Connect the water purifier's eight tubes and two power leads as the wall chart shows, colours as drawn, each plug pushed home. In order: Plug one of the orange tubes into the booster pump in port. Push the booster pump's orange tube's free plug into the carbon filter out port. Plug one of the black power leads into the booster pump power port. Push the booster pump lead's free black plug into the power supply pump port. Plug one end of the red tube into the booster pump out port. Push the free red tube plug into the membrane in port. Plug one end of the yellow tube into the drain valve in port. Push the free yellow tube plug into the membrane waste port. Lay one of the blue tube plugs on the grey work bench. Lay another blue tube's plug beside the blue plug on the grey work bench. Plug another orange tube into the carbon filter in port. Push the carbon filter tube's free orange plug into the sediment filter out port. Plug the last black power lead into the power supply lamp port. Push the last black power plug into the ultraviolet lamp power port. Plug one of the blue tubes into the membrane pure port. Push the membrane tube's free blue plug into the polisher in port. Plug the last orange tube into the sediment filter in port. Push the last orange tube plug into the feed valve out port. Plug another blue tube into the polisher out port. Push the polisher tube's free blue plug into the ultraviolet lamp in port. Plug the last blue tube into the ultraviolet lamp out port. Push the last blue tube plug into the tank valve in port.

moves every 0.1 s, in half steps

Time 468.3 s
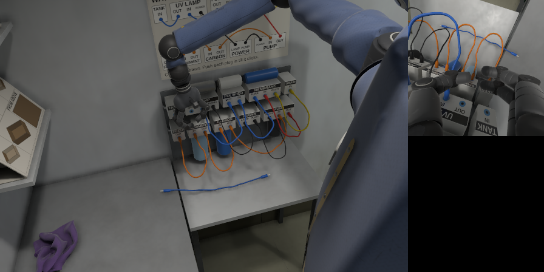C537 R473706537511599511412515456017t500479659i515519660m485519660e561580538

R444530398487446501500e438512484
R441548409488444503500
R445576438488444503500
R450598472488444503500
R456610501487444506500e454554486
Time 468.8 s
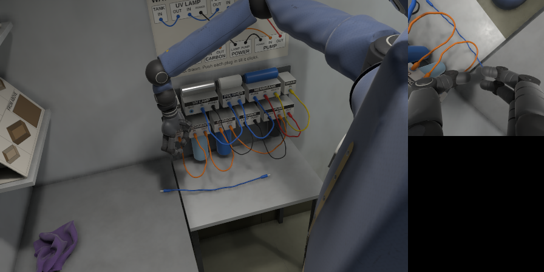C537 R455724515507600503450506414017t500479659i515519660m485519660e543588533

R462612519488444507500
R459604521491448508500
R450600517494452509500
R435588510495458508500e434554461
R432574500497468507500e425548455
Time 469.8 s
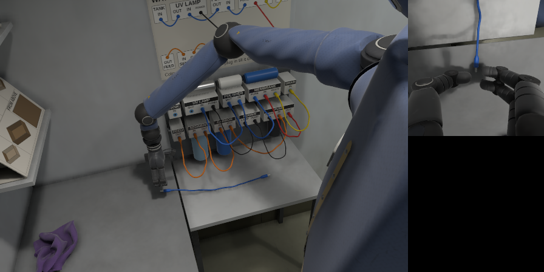C537 R430766518501600495507494400017t500479659i515519660m485519660e515612517

R502506499501500502500
hold
R501496497
hold
hold
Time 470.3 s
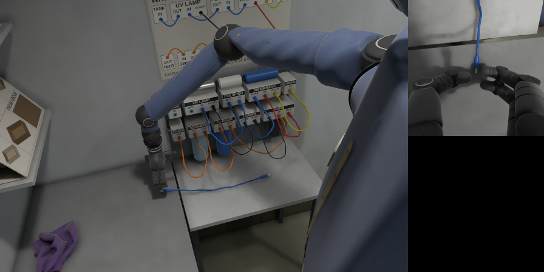C537 R430769518500600495508495400017t500479659i515519660m485519660e515613517

hold
R503502498
R514522496
R522542493
R526552493500498500500
R522550493
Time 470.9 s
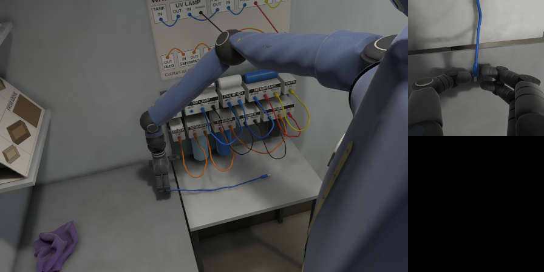C537 R433777517501600495508495400017t500479659i515519660m485519660e516618516

R514540496
R505526497
R504512495
R502504496
R502502499
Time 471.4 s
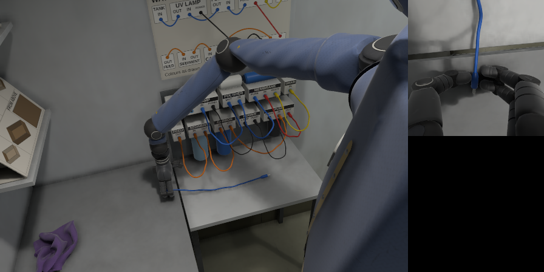C537 R435784517501600495508495400017t500479658i515519660m485519660e516624515

Rt500505500i500495500m500495500
R501502497
Ri500495500m500495500
Rt500498501i500495500m500501500
Ri500495500m500501500
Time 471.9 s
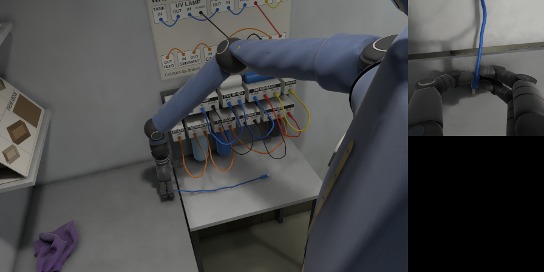C537 R435785517501600495508495400008t500484658i515514660m485515660e516624515

R502502496i500495500
Ri500495500
Ri500495500
Rt500500501i500499500
Rt500506498i500496497m500495497
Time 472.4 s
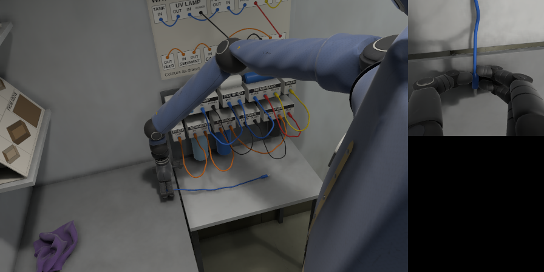C537 R435785516501600495508495400008t500482657i515510660m485516660e516624515

Rt500511495i500492495m500490495
R502502499t500514493i500488493m500488494
hold
hold
Rm500489495
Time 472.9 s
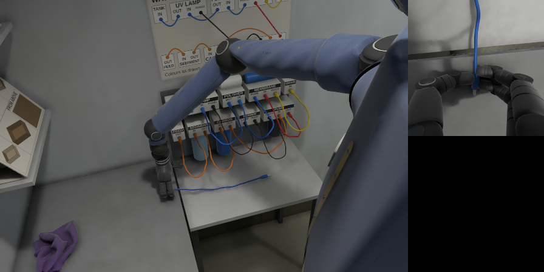C537 R435785517501600495508495400004t500486656i515510659m485515659e516624515

hold
hold
R501478497
R495454496501502502500
R478430490500504500500t500510496i500488494
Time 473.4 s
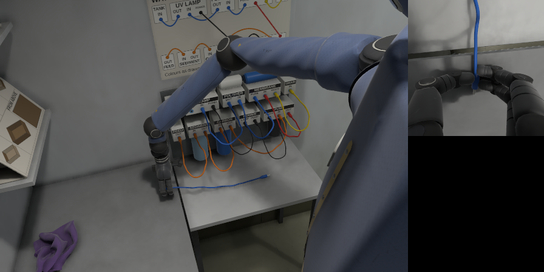C537 R434781517500600495508495400004t500486656i515510660m485515660e517621516

R462416481501504497500t500508497i500491495m500491496
R447402472503506498500t500509496i500489494m500490495
R439394467503506498500t500511494i500488493m500489495e458448481
R434390466501506497500t500513493i500487492m500488494e451444474
R435392467501508497500
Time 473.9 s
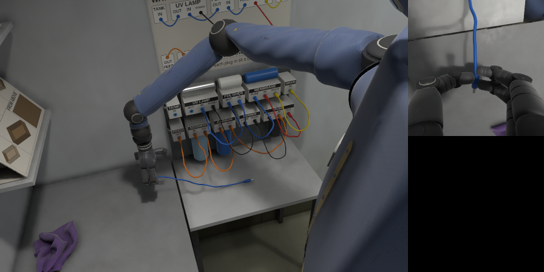C537 R420755510501600496503496400003t500486657i515509660m485513659e511607515

R438390468502508496500
R442392470502508496500
R440392471502508496500i500487492
R441394473502508496500e443452458
R446392484504510495500
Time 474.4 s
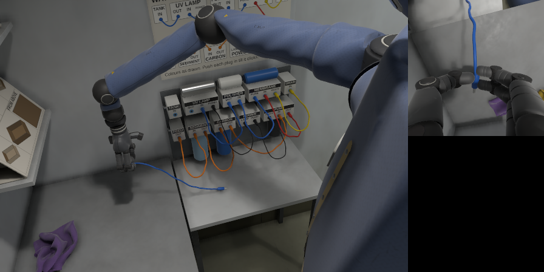C537 R404726503503600498494498400002t500486657i515509660m485513659e500592508

R451388497504514495500
R457386510504518495500
R464386525505524497500
R469390538505528497500e462460458
R477398550505530497500e460448452
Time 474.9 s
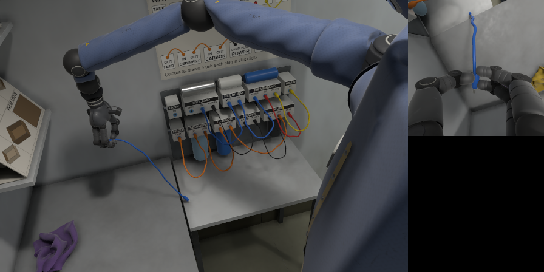C537 R392697509505600501475502403002t500486657i515509660m485513659e493578500

R480406550505530497500e458458448
R485414552505528497500t500512494i500488493m500489495e464478454
R498428550506528499500t500510495i500490494m500491496e473478465
R519448549506530499500t500511494i500488493m500489495e489480483
R545478542506534499500t500511494i500489493m500490495e518494517
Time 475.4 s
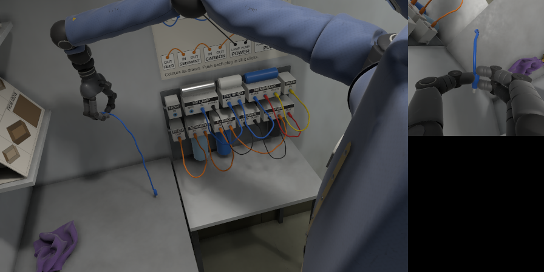C537 R390676523507600503449507414002t500486657i515509661m485513660e489566494

R570510537506538499500i500488493m500489495e540510546
R584530533506542499500t500513493i500487492m500488494
R588534528507548500500t500514492i500486492e560514559
R593540525507552500500e564504554
R598542521507554500500e567514555
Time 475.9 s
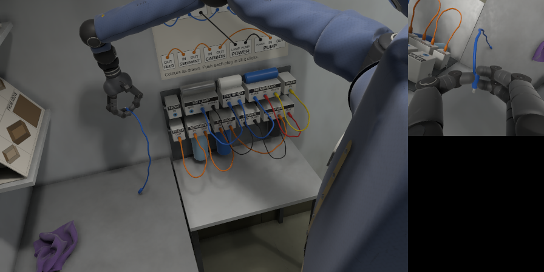C537 R409683532509599506421511440002t500486658i515509661m485513660e508565511

R607544521507548500500e577528560
R613546522504538500500e585532560
R614544521503524498500e588526554
R614540521503514498500e583522547
R614536516502508499500t500513493i500487492e586520543
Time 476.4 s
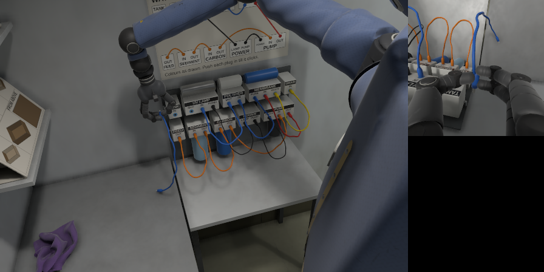C537 R442697540512599509405514473002t500486658i515508661m485513660e533570527

R614532514501504497500t500511494i500488493m500489495e588520539
R612530513501504497500t500510495i500490494m500490496e585520534
R599526516t500511494i500489493m500490495e576520528
R578524527t500512493i500487492m500489494e557516519
R550522535501500497500i500488492e535518511
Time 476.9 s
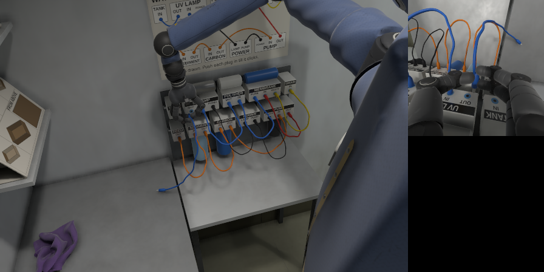C537 R470706546512599509404514476002t500486658i515508662m485513660e557574536

R522514536t500510494i500489493m500490495e513526506
R505508530
R496502517
hold
hold
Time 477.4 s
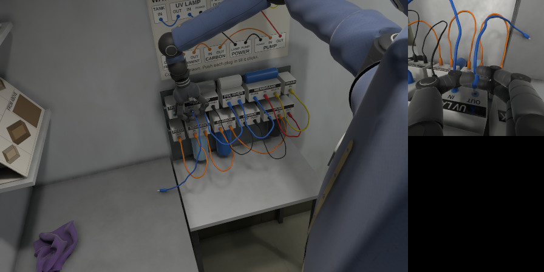C537 R472709553514599509404516476002t500486658i515508662m485513660e558577537

hold
hold
hold
R501496497
hold
hold
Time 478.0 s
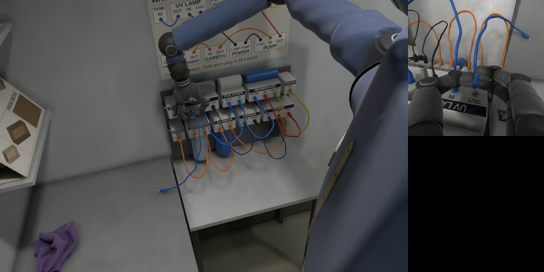C537 R472709553514599510404516476002t500486658i515508662m485513660e559577537

hold
hold
hold
R502496496
hold
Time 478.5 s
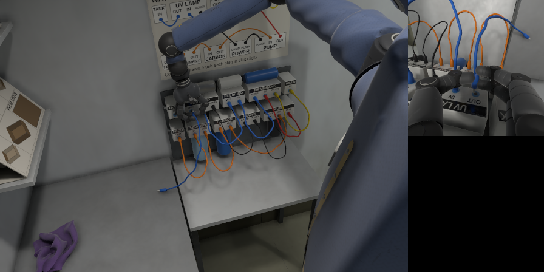C537 R472709553514599510404516476002t500486658i515508662m485513660e559577537

hold
hold
R497494499497498499500
R494494501494498499500
R494498501
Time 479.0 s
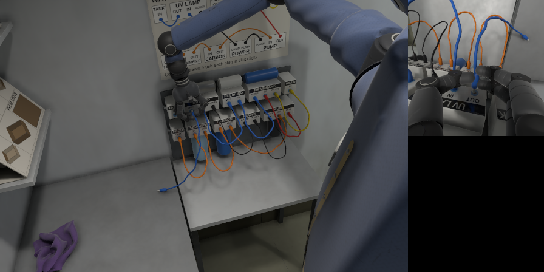C537 R471708553514599507405516474002t500486658i515508662m485513660e558577537

R498500501
R502500503
R500502504
R499500503
R499496503
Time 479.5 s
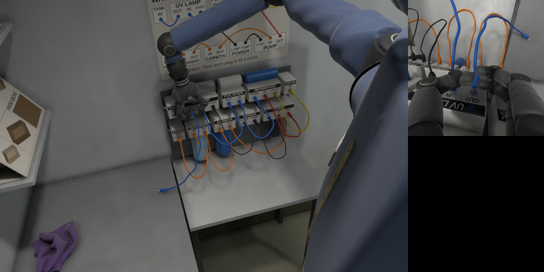C537 R471710555514599507405516474002t500486658i515508662m485513660e557578537

R499494503
hold
R499496503
R499496506
R498496508t500511494
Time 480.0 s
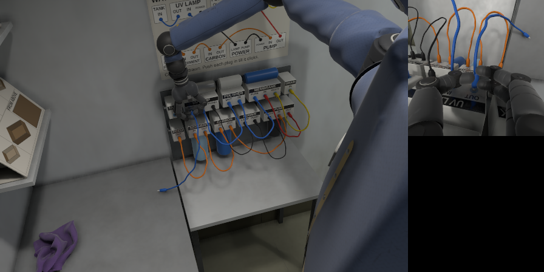C537 R470709556514599507405516474002t500486658i515508662m485513660e556578537

R497496511t500513493i500488492m500489494
R497496511t500514492i500486491m500488494
R497496511t500515491m500487493
R497496514
R497496514
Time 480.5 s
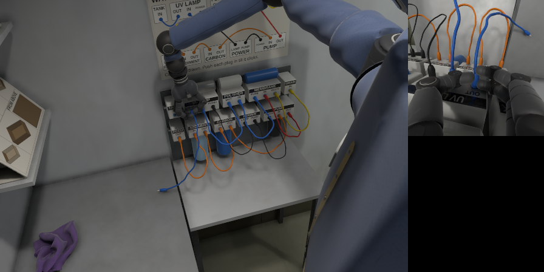C537 R470709559514599507405516474002t500486658i515508662m485512660e555578536

R496496509
R501496497
hold
hold
hold
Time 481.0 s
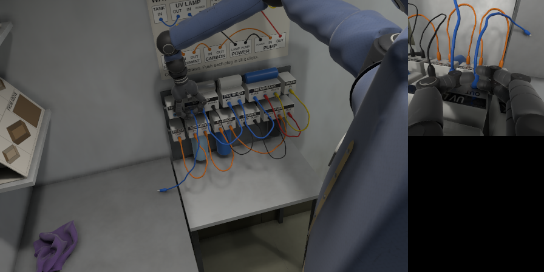C537 R470709558514599507405516474002t500486658i515508662m485512660e555578536

hold
hold
hold
hold
hold
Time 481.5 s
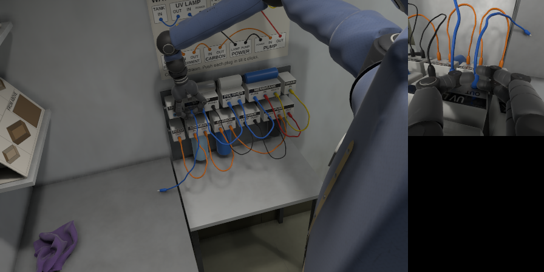C537 R470709558514599507405516474002t500486658i515508662m485512660e556578536

hold
hold
hold
R501496497
hold
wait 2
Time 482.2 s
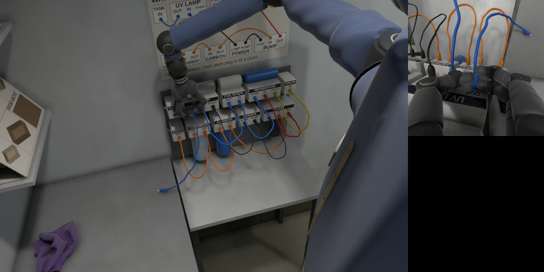C537 R470709558514599507405516475002t500486658i515508662m485512660e556578536

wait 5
Rt500512493i500489492m500490495
Rt500504497i500499496m500498498
Rt500496500i500509498m500505500
Rt500494501i500510498m500507500
Rt500493501i500508498m500507500
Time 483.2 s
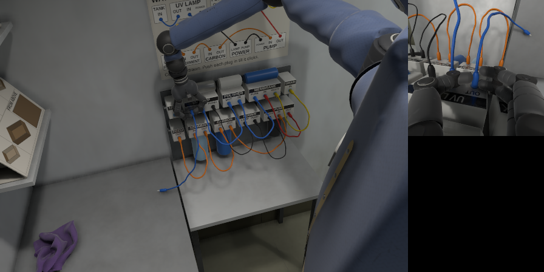C537 R470709559514599507405515474013t500482659i515516660m485517660e556578536

Rm500504501
Rt500499500i500502500m500502500
Rm500500501
R500480488i500499500m500499500
R495460480
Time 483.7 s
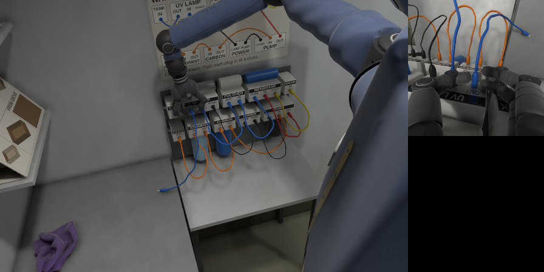C537 R470707557514599507405515474017t500479659i515519660m485519660e556578536

R486468455499494498500
R479498421496486498500
R472520395495478496500e451506486
R467526379491470494500t500498500i500502501m500502500e439506481
R465526376490466492500m500503500e432512478
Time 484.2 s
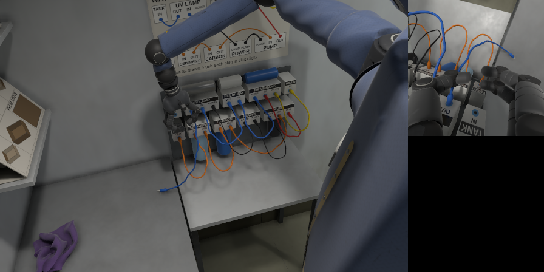C537 R462709533516598506412517455018t500479659i515520660m485520660e547576534

R465530380489462493500t500498500i500502500e428516474
R470534417487460494500
R475540468486458492500
R462558503484456493500i500501500
R438584510484456493500
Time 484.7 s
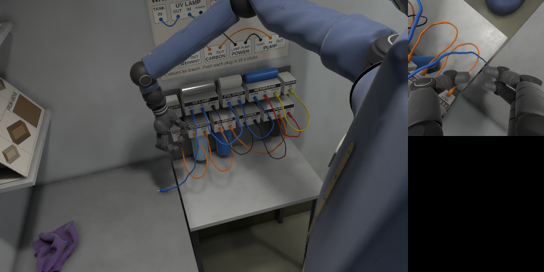C537 R454720520521598501435515426021t500477659i515521660m485522660e529582527

R422594499485456495500e386564439
R412594484486458497500e380568424
R415590477487460498500
R420592477487462498500
R424584479490468499500e404608399
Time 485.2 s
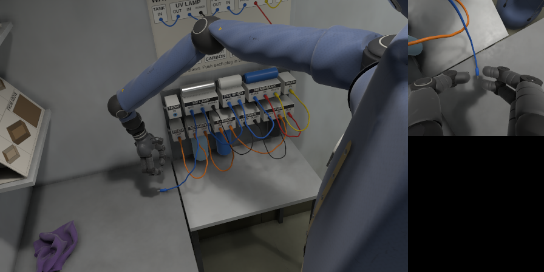C537 R429750516528596496472504404022t500477659i515522660m485522660e499601506

R431578480493476500500e415612393
R444572483496482500500e428604392
R458566486498488501500
R474556488501492502500
R494544490
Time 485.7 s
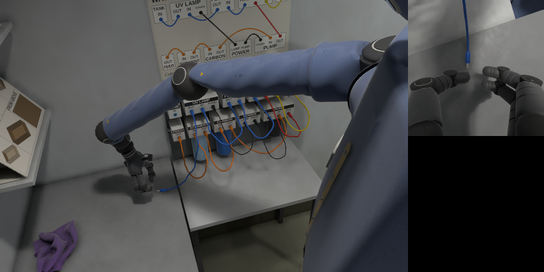C537 R417767513530595494484499401022t500477659i515522660m485522660e481626480

R504526495
R508510497
hold
hold
hold
hold
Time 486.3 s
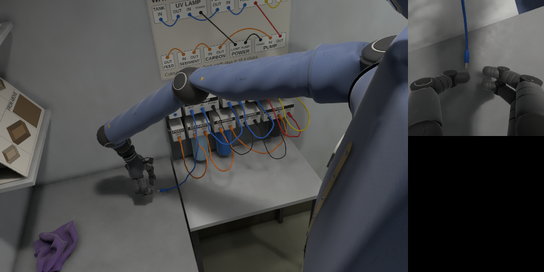C537 R417771512529596496485500401022t500477659i515522660m485522660e481630478

hold
hold
R521502503
R540510511500502500500
R554516516e537520536
R557520516500502500500
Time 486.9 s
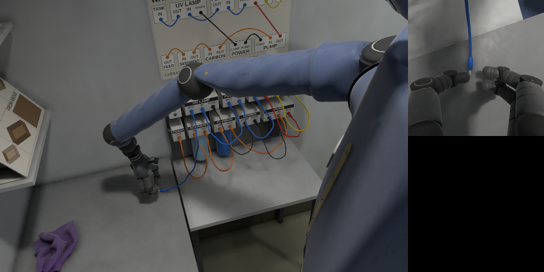C537 R422773514529596496484500401022t500477659i515522660m485522660e487629486

R547528511
R530532503500502500500
R516528495
R508518495
R507510496
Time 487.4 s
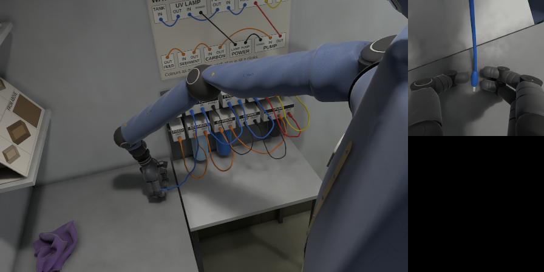C537 R430782516529596495483500402022t500477659i515522660m485522660e491634489

hold
hold
Rt500504500i500496500m500495500
Rt500505500i500495500
Rt500505500i500495500m500495500
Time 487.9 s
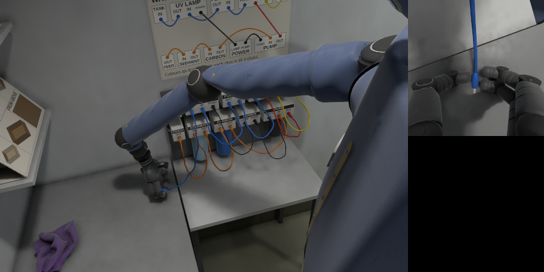C537 R431783516528596495483500402016t500480659i515519660m485519660e491634489

Rt500504500i500495500m500494500
Rt500503500i500495500m500495500
Rt500503500i500495500m500499500
Rt500498499i500495500
Ri500495500m500501499
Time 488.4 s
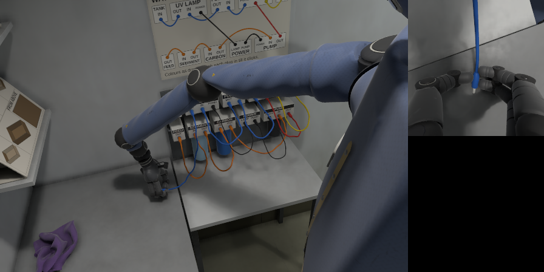C537 R431783516528596495483500402008t500483659i515513661m485516661e491634489

Ri500494499
Rt500499500i500494499
Ri500494500
Ri500495500
Rt500504499i500498498m500498499
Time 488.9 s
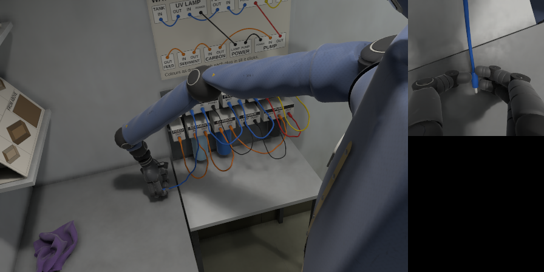C537 R431783516528596495483500402008t500480659i515506661m485516660e491634489

Rt500510495i500494495m500493496
Rt500516492i500490492m500488494
R505496497t500516491i500488492m500488494
Rt500514492m500489495
hold
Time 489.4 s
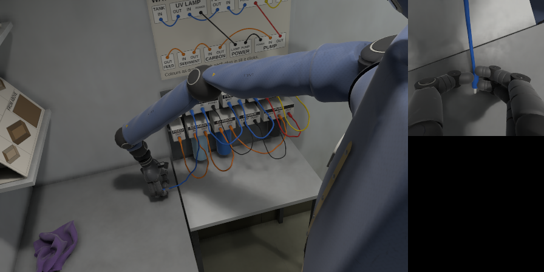C537 R431782516528596495483500402002t500484657i515507660m485513658e491634489

Rm500489495
Rt500514492
hold
R504484500500502500500
R504464500500504500500
R509442506504510502500
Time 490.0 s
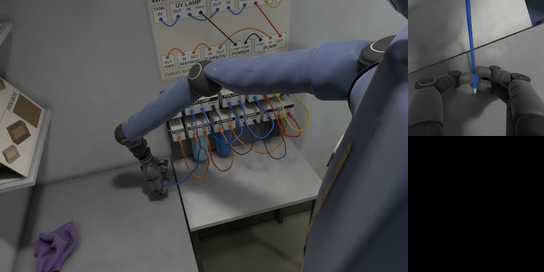C537 R431778517528596495480501402002t500485658i515507660m485513659e493631492

R517422516509522506500
R525410522514532510500e565422585
R529406520514536515500e577420586
R530404519513540518500e590430583
R537404514512546519500e597426576
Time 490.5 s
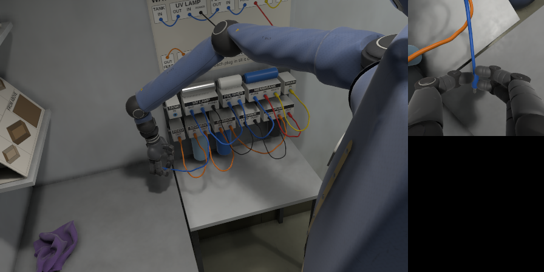C537 R438754523514599501450508414002t500485658i515507660m485512659e514609516

R545400507513550520500e605424571
R549394507511554521500e619440567
R549390510508558521500e620454557
R544392522505556516500e599462542
R540392538501550509500e582462529
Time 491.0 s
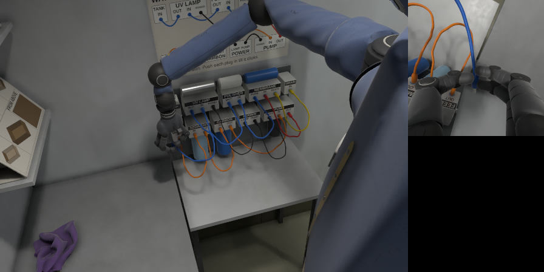C537 R450725528498600508413502451002t500485658i515507660m485513659e545592534

R533398550498542504500e558452518
R527410554498534501500e542456511
R517430558499526498500t500514492i500486492e528474506
R508452561499516498500e511488503
R499476552499508498500e497498499
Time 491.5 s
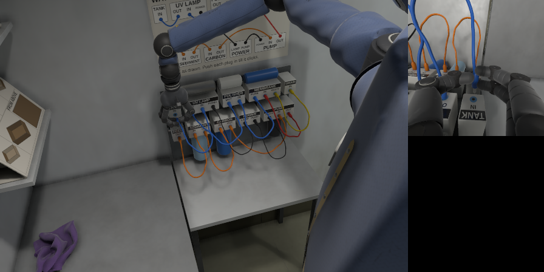C537 R455708542498600507403500474002t500485658i515507661m485513659e558582537

R495490541502502499500e489502497
R498498523e489506497
R500496507e492504498
Re494506499
hold
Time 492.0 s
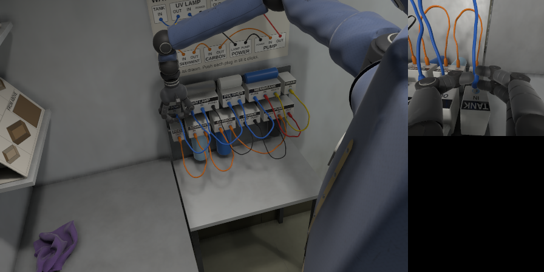C537 R454707549498600507403500475002t500485658i515507661m485513659e557582537

hold
hold
hold
R500496496
hold
R500496496
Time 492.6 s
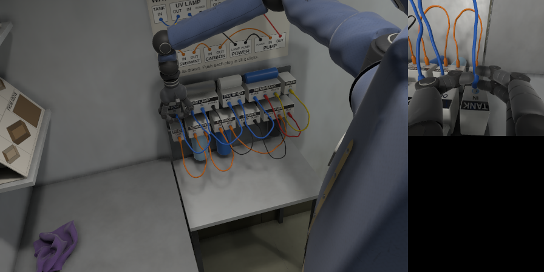C537 R454707549498600507403500475002t500485658i515507661m485513659e557582537

R498496497
hold
R500496496
hold
hold
R501498497498500501500
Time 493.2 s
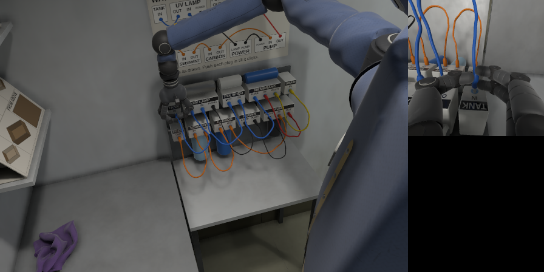C537 R453707548498600507403500475002t500485658i515507661m485513659e557582537

R501502497496502500500
R500504500494504499500
R498506501494504499500
R500504500
R502502499
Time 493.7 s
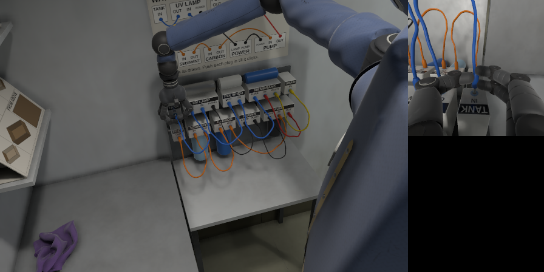C537 R453709549499600503403500477002t500485658i515507661m485513659e555584537

R501500502
R499502503
R499502503
R499498503
R501494502
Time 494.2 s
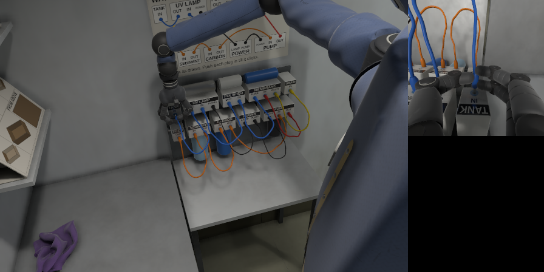C537 R452710550499600503403500477002t500485658i515507661m485513659e555584537

R501494502
R500496504
R500496507
R498496508
R498496508
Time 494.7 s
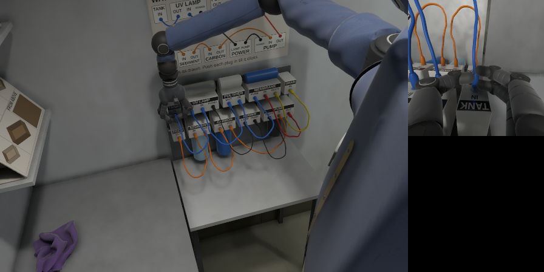C537 R452710552499600503403500477002t500485658i515507661m485512659e554585537

R498496508
R498496508
R497496511
R497498514
R496498512
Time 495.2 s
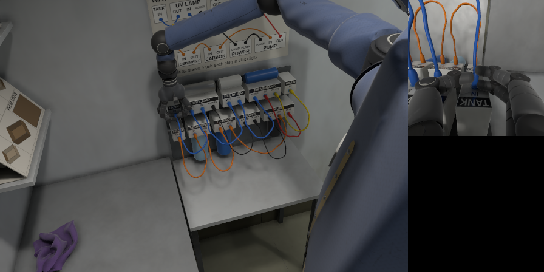C537 R452710554499600503403500477002t500485658i515507661m485512659e553585536

hold
R501498497
hold
R502498499
hold
